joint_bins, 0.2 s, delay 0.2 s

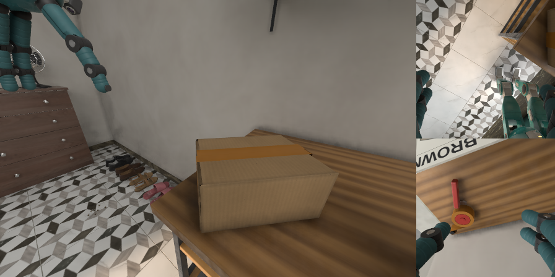R joints 85 112 -55 121 97 -94 -12, 359 -455 335, 24 -25 -94, 71 70 -1, 84, tips 0 -51 146, 12 50 147, -12 50 146. L joints 97 83 -73 115 -73 92 -36, 400 273 261, 0 0 -100, 0 -100 0, 126, tips 0 75 146, 12 -73 147, -12 -73 147. Torso joints 480. Base. Head 8 24. Camera 200 13 270, 91 13 -41, 14 -99 0

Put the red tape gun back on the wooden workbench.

137 115 132 134 140 120 131 169 128 128 128 128 128 128 128 128 128 127 127 127 127 128 127 128 255 128 128 128 128 128 128 128 128 128 129 128 128 128 128 128
